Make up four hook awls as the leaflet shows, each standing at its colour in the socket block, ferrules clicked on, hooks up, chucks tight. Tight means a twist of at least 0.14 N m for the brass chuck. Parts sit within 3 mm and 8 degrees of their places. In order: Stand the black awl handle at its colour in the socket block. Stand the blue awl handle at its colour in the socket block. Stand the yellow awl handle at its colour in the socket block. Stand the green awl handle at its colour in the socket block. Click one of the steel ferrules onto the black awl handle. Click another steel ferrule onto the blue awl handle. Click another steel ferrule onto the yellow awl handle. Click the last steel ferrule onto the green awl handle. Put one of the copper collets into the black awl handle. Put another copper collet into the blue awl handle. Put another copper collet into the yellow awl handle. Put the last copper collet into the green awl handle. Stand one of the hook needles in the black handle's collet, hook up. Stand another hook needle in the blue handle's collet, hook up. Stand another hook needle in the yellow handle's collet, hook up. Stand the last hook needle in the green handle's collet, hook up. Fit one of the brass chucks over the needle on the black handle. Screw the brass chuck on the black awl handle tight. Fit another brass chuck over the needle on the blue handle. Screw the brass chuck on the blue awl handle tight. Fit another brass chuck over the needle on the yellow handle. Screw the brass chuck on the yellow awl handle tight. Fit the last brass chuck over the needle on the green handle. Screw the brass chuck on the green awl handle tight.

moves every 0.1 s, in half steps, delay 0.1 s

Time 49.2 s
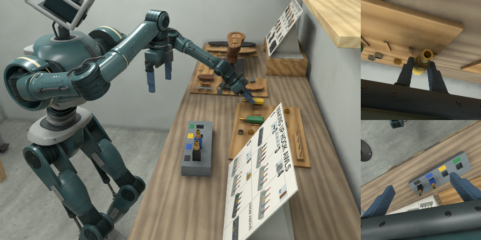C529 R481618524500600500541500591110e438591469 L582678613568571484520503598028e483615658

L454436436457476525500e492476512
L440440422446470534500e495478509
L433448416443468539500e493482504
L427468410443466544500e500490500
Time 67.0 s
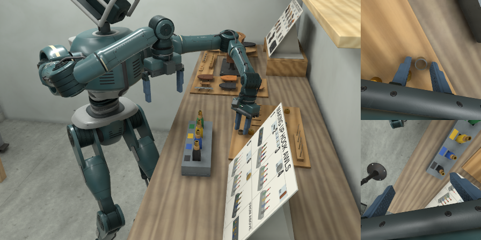C529 R485618501500600500580500560110e421592474 L559684554489599492442500581038e551611629

hold
L500500500500500500474
hold
hold
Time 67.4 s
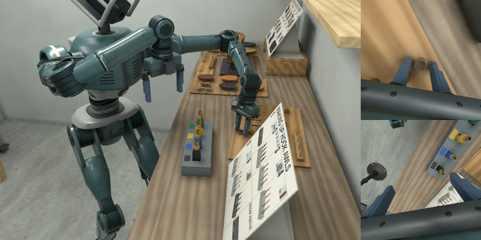C529 R485618501500600500580500560110e421592474 L558685554489599492442500581032e551611629

hold
hold
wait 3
L500488500
L499476498
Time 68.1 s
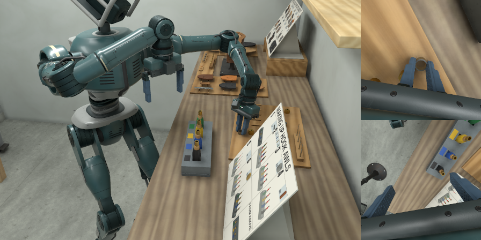C529 R485618501500600500580500560110e421592474 L559685554489599492442500581021e551611629

L489460482500504500500
L475450464500510500500
L455448435500518500500e513478443
L436450412500524500500
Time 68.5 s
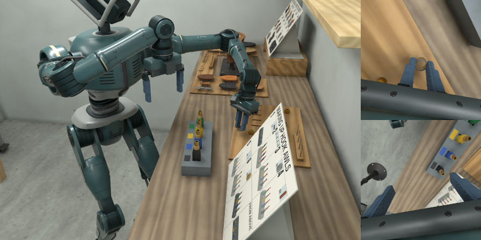C529 R485618501500600500580500560110e421592474 L556678550489599492444500583021e551610627

L424452403500528500500
L419452401500528500500
L417450398500528500500
L418446395500528500500e489470382
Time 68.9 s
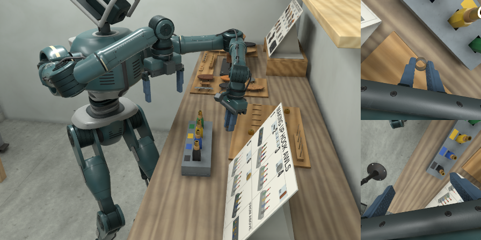C529 R485618501500600500580500560110e421592474 L541667531488599495461500592021e553605609

L419448393499528502500e479468381
L420452395498526501500e469474385
L434470412498524501500e468486405
L449486433498520499500
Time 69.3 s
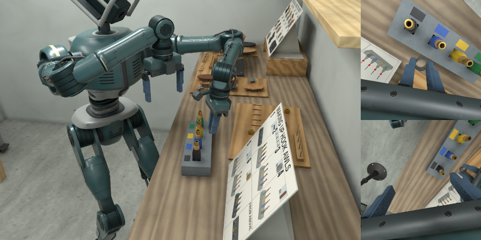C529 R485618501500600500580500560110e421591474 L523657510486599497480500598021e549599584

L472502460498512499500
L489512482500506500500
L499512496
hold
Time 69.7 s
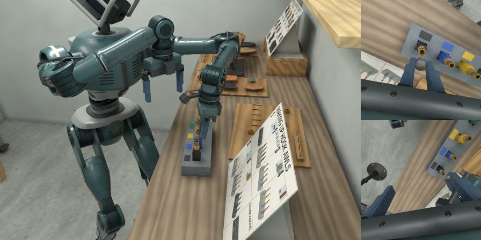C529 R485618501500600500580500560110e421592474 L516656500486599498490500600021e544599573

hold
hold
L491504502
L481506501
L480504498
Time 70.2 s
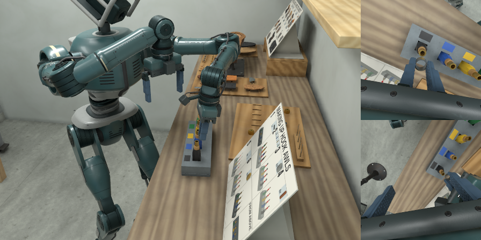C529 R485618501500600500580500560110e421592474 L515657500486599498490500600021e544600573

L485502495
L492508498
L498518499
L499524502
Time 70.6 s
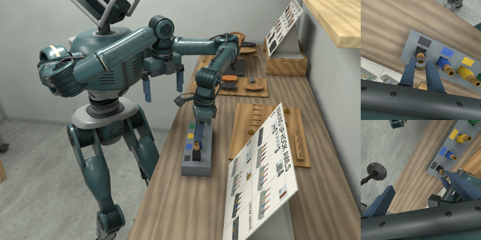C529 R485618501500600500580500560110e421592474 L512658500486599499490500600021e543600571

L498526501
L498526499
L498528499
L500524500
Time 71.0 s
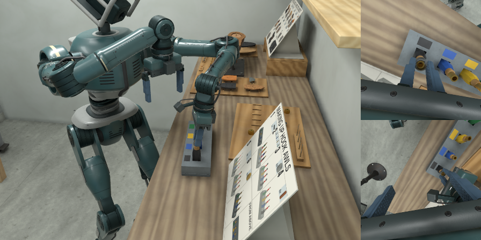C529 R485618501500600500580500560110e421592474 L512663500486599499490500600021e543603571

L500520500
L502512501
L502508501500500500500
hold
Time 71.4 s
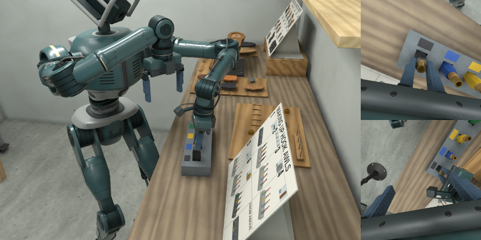C529 R485618501500600500580500560110e421592474 L512667500486599498491501600021e543605571

hold
L502504501500500500517
L502500501
hold
hold
